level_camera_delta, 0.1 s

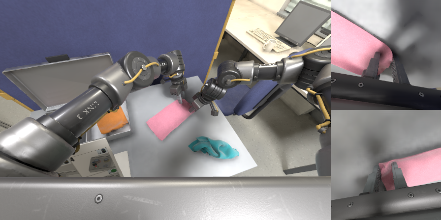R 155 581 398, -25 95 17, -74 -7 -66, 25. L 96 581 463, 26 94 -23, 52 7 85, 26. Base. Head 0 56. Camera 597, 0 83 56, 100 0 0

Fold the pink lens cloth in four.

R496501497498500502494 L498502495499500501494 B500500500
